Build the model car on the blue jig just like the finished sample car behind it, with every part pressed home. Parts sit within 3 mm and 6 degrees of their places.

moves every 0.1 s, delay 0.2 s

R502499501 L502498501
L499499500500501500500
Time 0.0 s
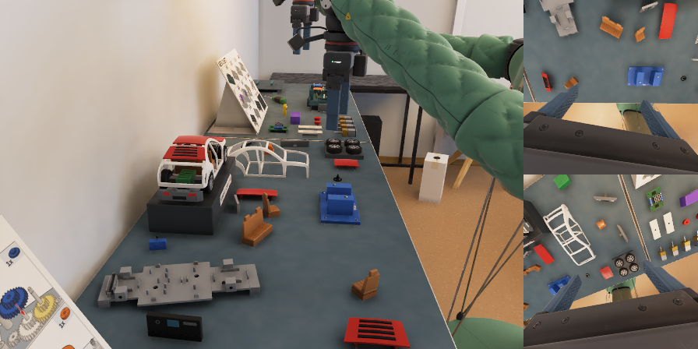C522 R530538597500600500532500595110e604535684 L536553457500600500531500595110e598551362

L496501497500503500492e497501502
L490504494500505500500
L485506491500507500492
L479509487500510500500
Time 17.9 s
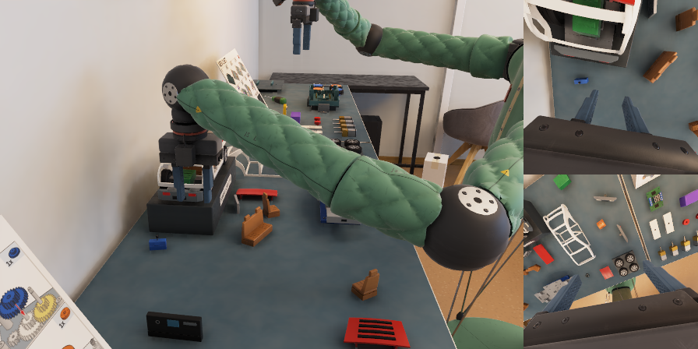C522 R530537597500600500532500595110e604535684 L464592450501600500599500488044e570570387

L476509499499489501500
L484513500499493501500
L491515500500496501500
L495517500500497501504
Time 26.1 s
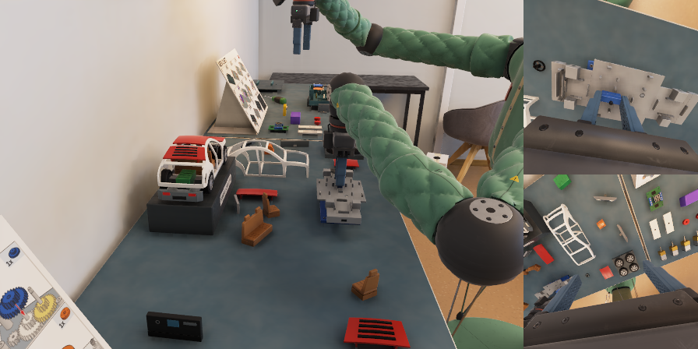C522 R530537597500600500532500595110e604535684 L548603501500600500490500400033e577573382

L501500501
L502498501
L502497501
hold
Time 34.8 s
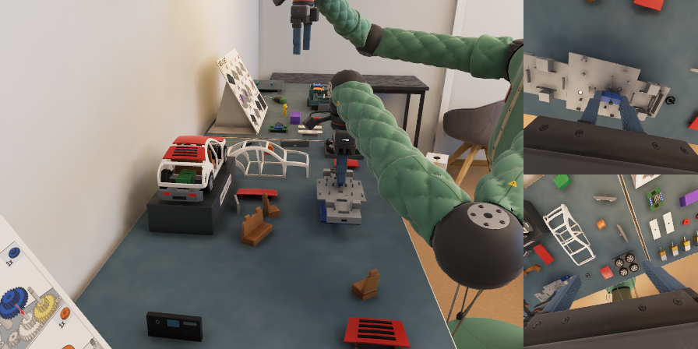C522 R530537597500600500532500595110e604535684 L548602501500600499510501600033e576575382

L501503500
L501503501
L501504501
L502505501
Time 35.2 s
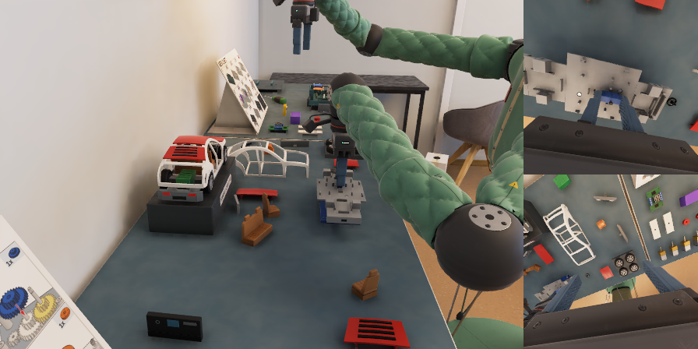C522 R530537597500600500532500595110e604535684 L548603501500600500510500600033e577575382

L502506501
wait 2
L502504501
L501503501
L501501501
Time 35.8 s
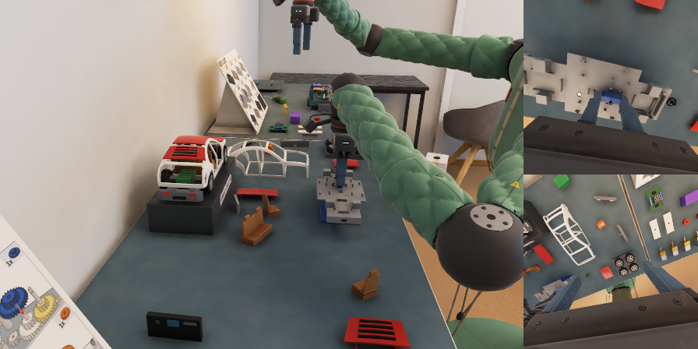C522 R530538597500600500532500595110e604536684 L548603501500600500510500600033e577575382

L501500501
L502498501
L502497501
hold
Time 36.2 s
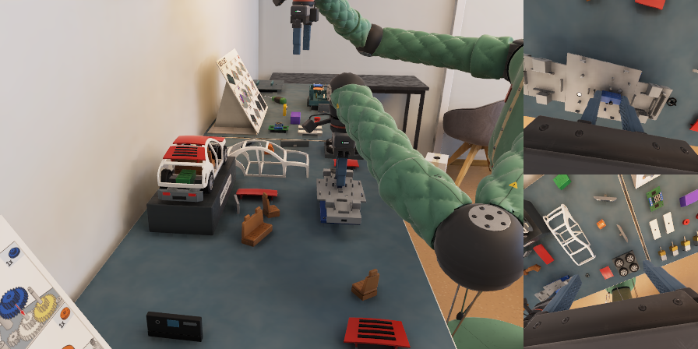C522 R530538597500600500532500595110e604536684 L548603501500600499510501600033e577575382

L501497500
hold
hold
L501500501
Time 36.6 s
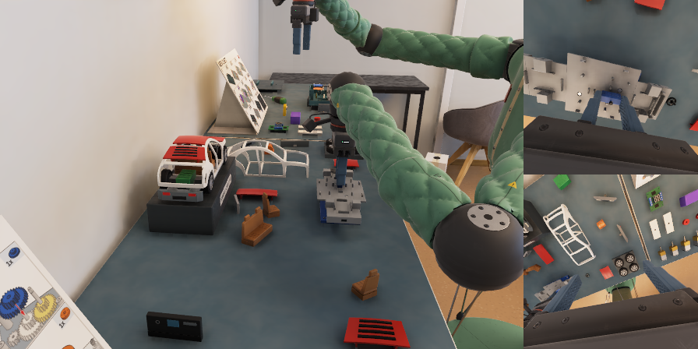C522 R530537597500600500532500595110e604535684 L548603501500600499510501600033e576575382

L502502501
L501502501
L501503501
L501504501
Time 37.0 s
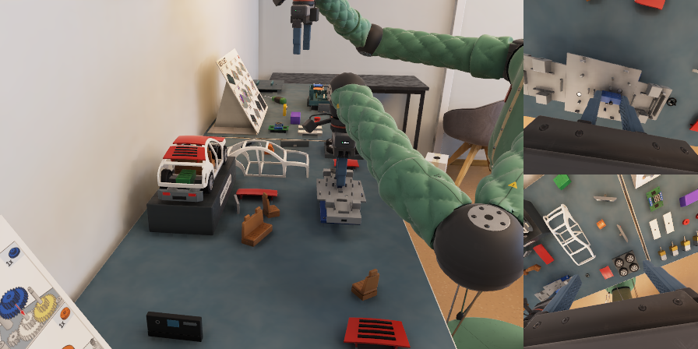C522 R530537597500600500532500595110e604535684 L548603501500600499510501600033e577575382

L501505500
hold
hold
L501503500
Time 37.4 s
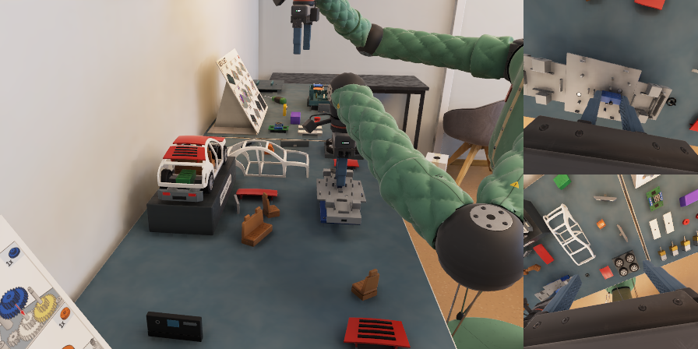C522 R530537597500600500532500595110e604535684 L548603501500600500510500600033e577575382

L501501500
hold
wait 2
L501501500499500500514
L501501500499500500509
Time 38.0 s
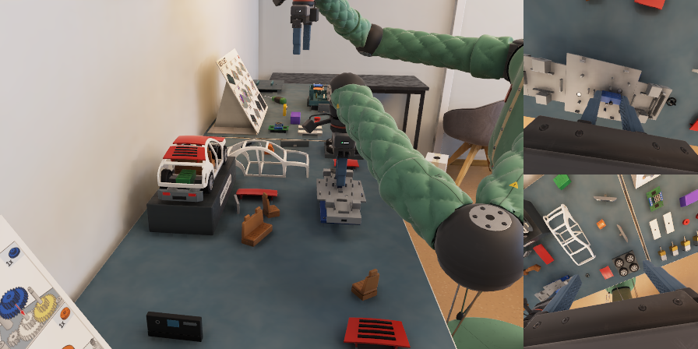C522 R530537597500600500532500595110e604535684 L548603501500600500510500600033e577575382

hold
hold
hold
hold
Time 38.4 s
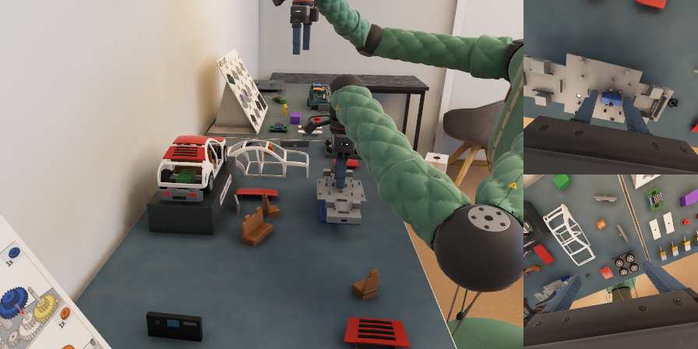C522 R530538597500600500532500595110e604535684 L547604501500600499510501600042e577576382

L502498501
hold
hold
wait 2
L501494501
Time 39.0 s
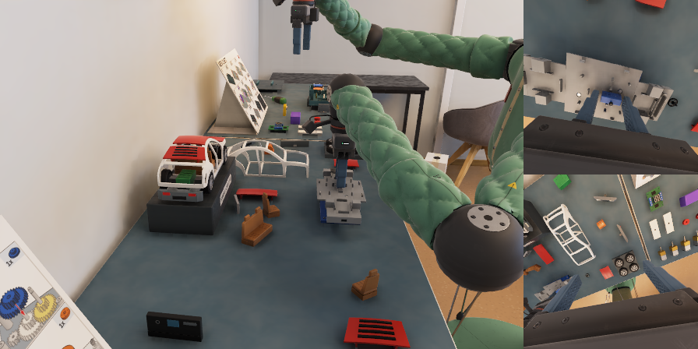C522 R530537597500600500532500595110e604535684 L548604501500600499510501600042e577576382

L501489501
L501483500
L501478500e495492503
L498476500500500501500e493485502
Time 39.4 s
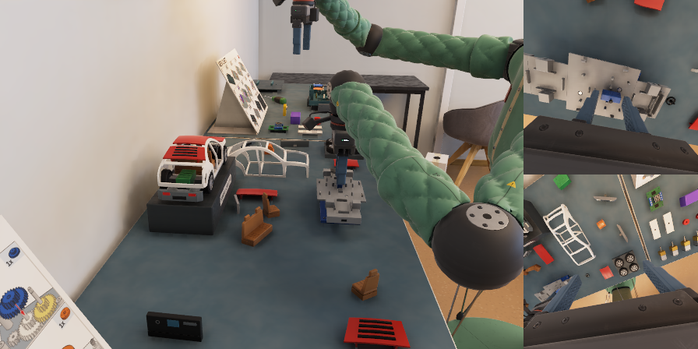C522 R530537597500600500532500595110e604535684 L548601501500600499510501600042e576575383

L494477500500499503500e493481501
L487481498500497505500
L480485496500496506500
L473491495500496508500
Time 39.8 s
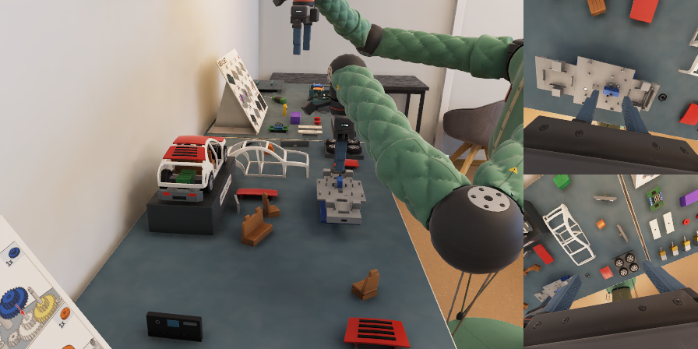C522 R530538597500600500532500595110e604536684 L545592501497600499509501600042e574569383

L465493494499494511500
L459494493499493513500
L455494492500493514500
L451494490500492515500
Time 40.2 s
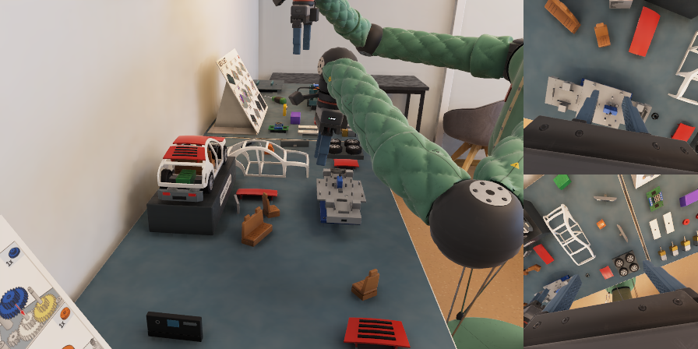C522 R530537597500600500532500595110e604535684 L532589498484599498501503600042e574566382

L451493490499492515500e496499503
L456493491499492514500
L463494492499493513500
L470495494500495511500
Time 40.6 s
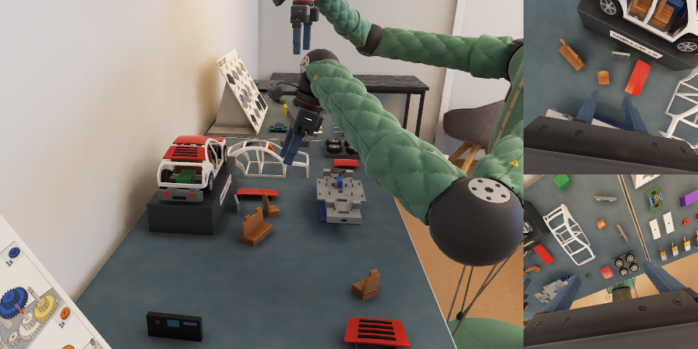C522 R530537597500600500532500595110e604535684 L511587494465594494489502599042e573566383

L477495496500496508500
L482496497500497506500
L489497499500498504500
L495497500500499503500
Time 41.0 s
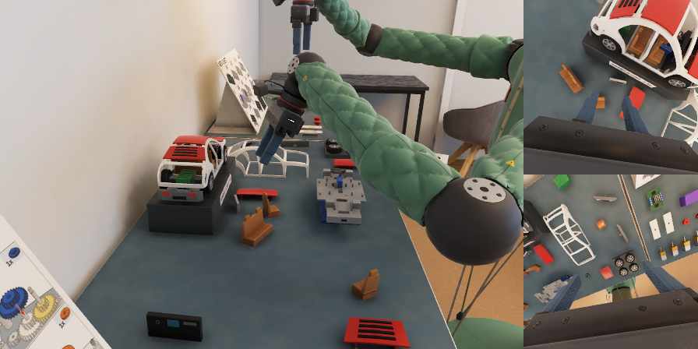C522 R530537597500600500532500595110e604535684 L498585491454588490481501598042e573566383

hold
hold
hold
L500502501500500499505
L498506502500500497506
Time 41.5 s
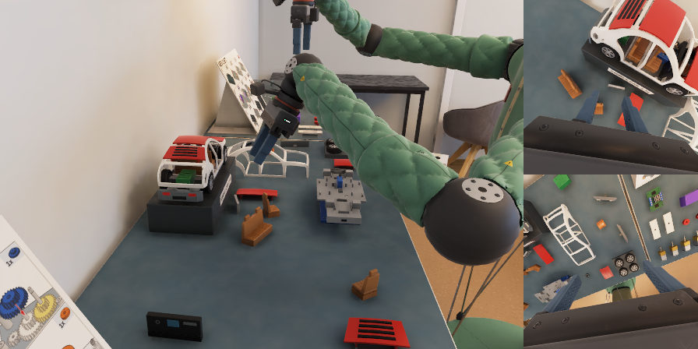C522 R530537597500600500532500595110e604535684 L496585490451587490480500598042e572566384

L496510504501500495500
L494514505501500493507
L491519506502500491500
L489523506502500490505
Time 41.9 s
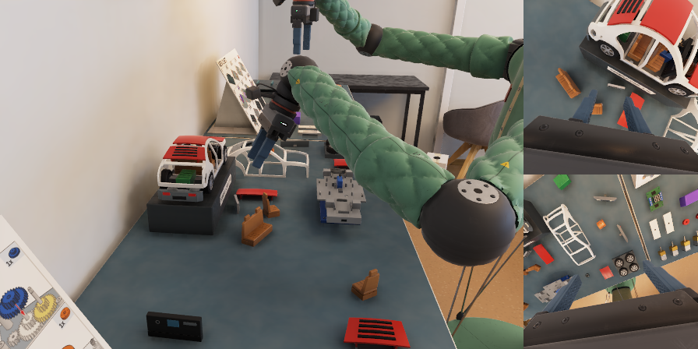C522 R530537597500600500532500595110e604535684 L495588491455589490479500598048e571567385

L489524506502500490500
L490522505502500492500e491509514
L492519503501500494500
L495516502501500496500
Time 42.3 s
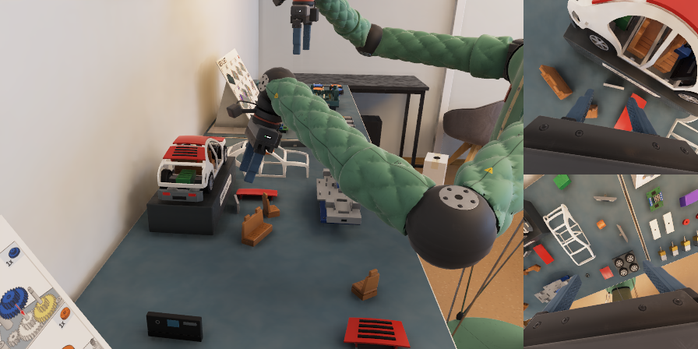C522 R530538597500600500532500595110e604535684 L490598493468594493479500598059e568572390

L496515501
L496515500500500500505
L497515500
L497514500
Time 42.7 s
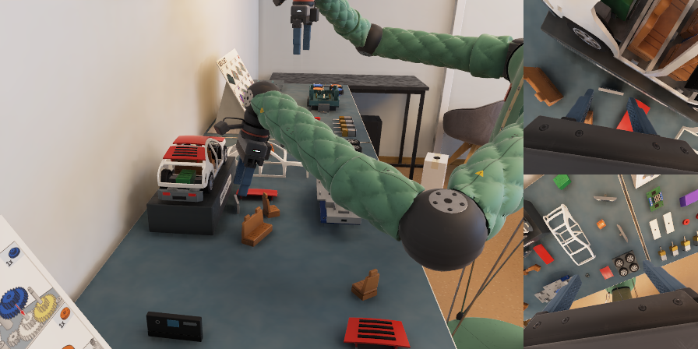C522 R530538597500600500532500595110e604535684 L486606494475597495479500598059e567574392

L498512500
L499508500500500500505
L500503500500500500505
L500499500500500500497
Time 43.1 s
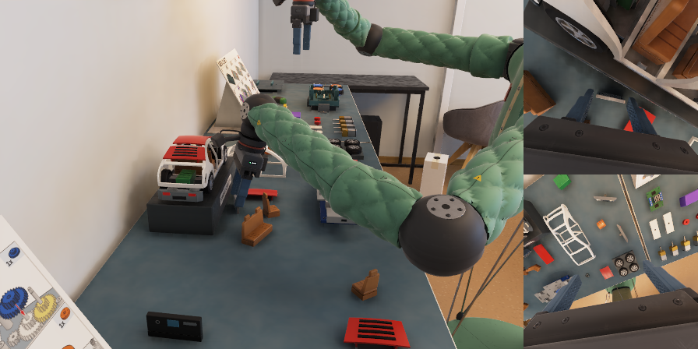C522 R530537597500600500532500595110e604535684 L484613494474597494479500598059e568576392

hold
hold
hold
hold
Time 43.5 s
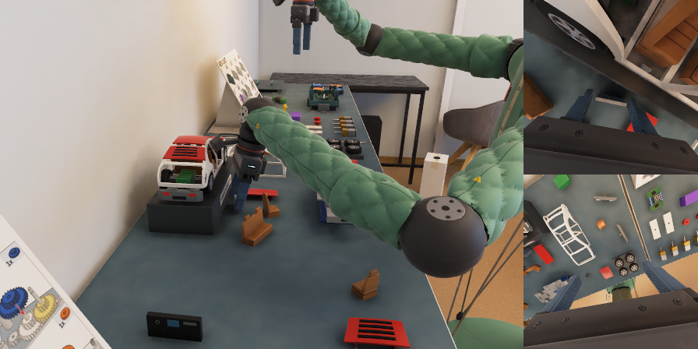C522 R530537597500600500532500595110e604535684 L484614494475597494479500598061e568577392

L502498501500500500460
L502498501500500500460
L501498501500500500490
L501498500500500500490
L501498500500500500490
hold
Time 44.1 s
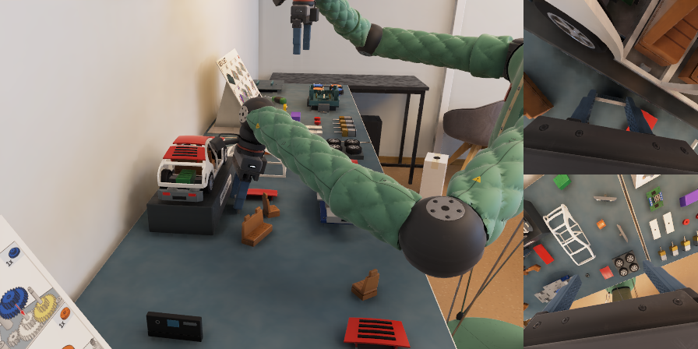C522 R530537597500600500532500595110e604535684 L484614494475597495480500598051e568577392

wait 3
L503494501
L504489501
L505481501
L507475501
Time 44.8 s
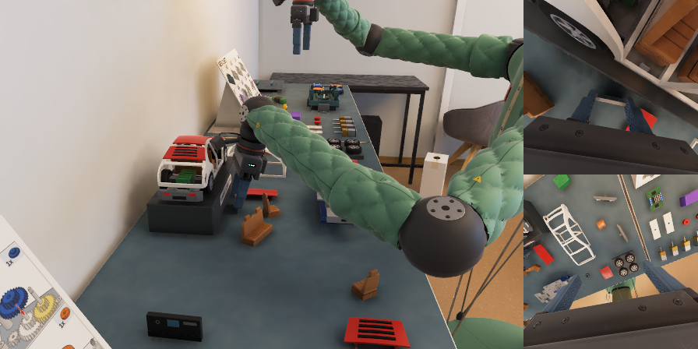C522 R530538597500600500532500595110e604535684 L484613494475597495480500598051e568577392

L508468501
L510464501500501500500e494489503
L512464502500503500500
L515468503499506500500
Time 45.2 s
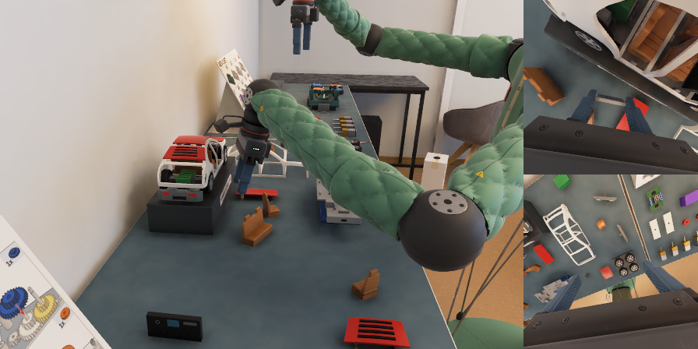C522 R530537597500600500532500595110e604535684 L487602494475597495480500598051e567574392

L517477506500510500500
L518486508500513500500
L519492510500516500500
L521494511500518500500
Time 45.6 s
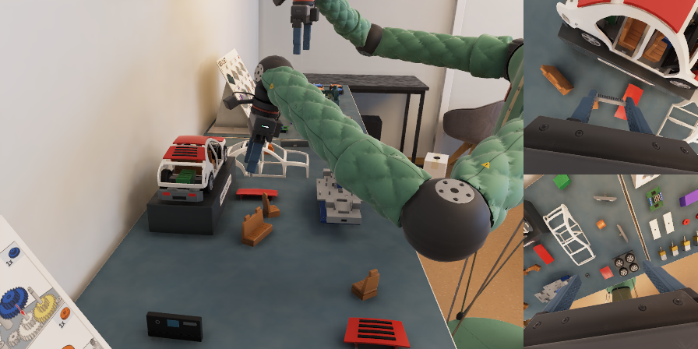C522 R530537597500600500532500595110e604535684 L493591496474597497491500600051e567569391

L521495511500518500500
L521496511500517500500
L521496511500518500500
L521496511500518499500
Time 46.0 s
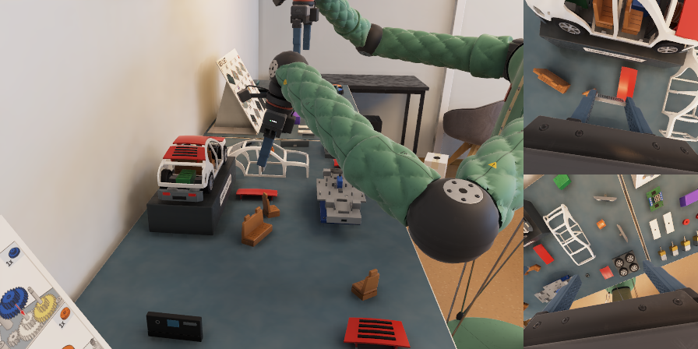C522 R530537597500600500532500595110e604535684 L501589500474596504517500598051e568568388

L521496511500518499500
L522497511500518500500
L522497511500518500500e500499499
L522496511500518500500
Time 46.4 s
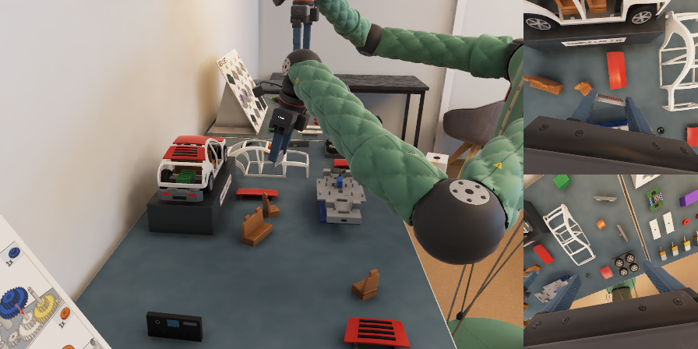C522 R530537597500600500532500595110e604535684 L510588505477597511543500590051e570568387

L521495510500517500500
L521496510500518500500
L521496511500518499500
L521496511500518499500
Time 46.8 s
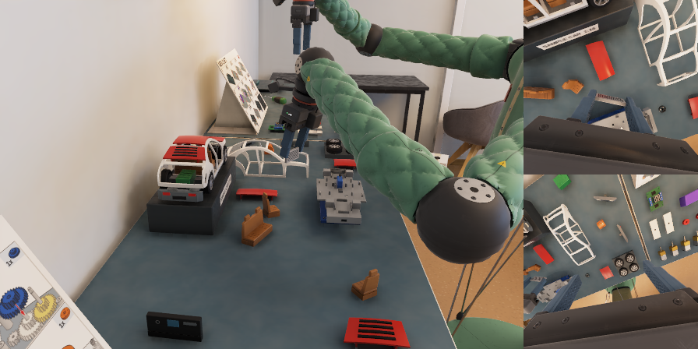C522 R530537597500600500532500595110e604535684 L519587509480597516565501576051e571567386

L521496510500517500500
L521496510500517500500
L521496510500518500500
L522496511500518500500
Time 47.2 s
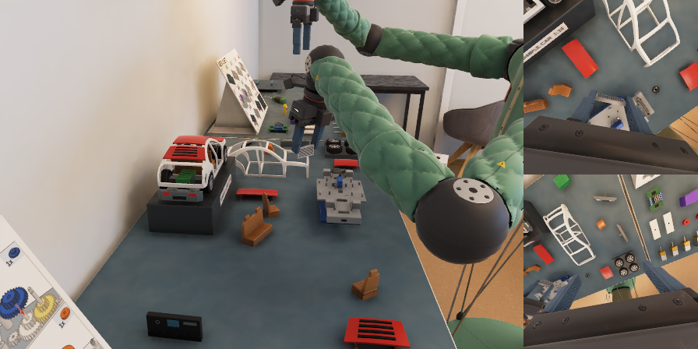C522 R530538597500600500532500595110e604535684 L527586514485597521583500556051e570567386

L522496510500518500500
L522496510500518500500
L522496510500518500500
L521496510500517499500
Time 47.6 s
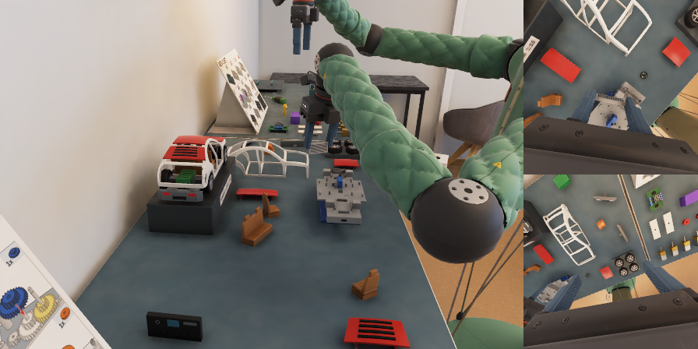C522 R530537597500600500532500595110e604535684 L536585518491597524595501531051e569568387

L521496510500517499500
L520497509500516500500
L517499507500514500500
L513502506500510500500e497502504
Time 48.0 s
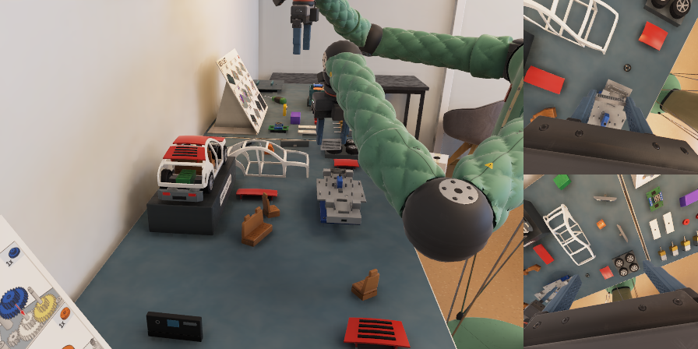C522 R530537597500600500532500595110e604535684 L545585522498597525600500506051e567569390

L509506504500506500500
L506508502500504500500
L504513501
L503515501500501500500
